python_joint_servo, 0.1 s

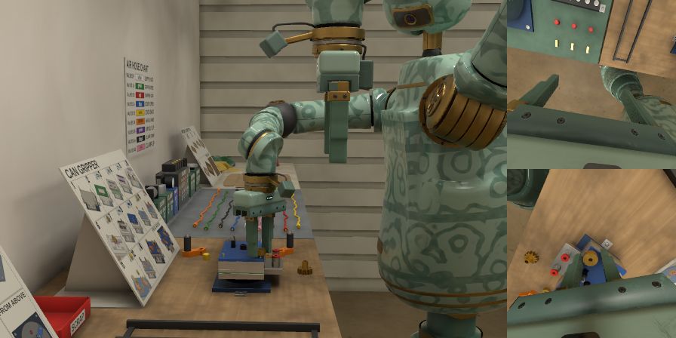R joints 92 5 -98 95 -125 98 98, 397 47 92, 0 0 -100, 60 80 1, 32. L joints 28 142 -20 127 160 -85 35, 275 413 325, 0 0 -100, 0 -100 0, 110. Torso joints 352. Base. Camera 324 1140 384, 8 -99 -12, -100 -8 0
right.servo_j([1.601, 0.083, -1.715, 1.656, -2.188, 1.710, 1.710])
right.gripper.move(0.032)
left.servo_j([0.491, 2.476, -0.341, 2.223, 2.792, -1.479, 0.605])
left.gripper.move(0.110)
torso.move(0.352)
base.move(0.000, 0.000, 0.000)

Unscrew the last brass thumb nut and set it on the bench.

right.servo_j([1.553, 0.087, -1.664, 1.655, -2.265, 1.780, 2.136])
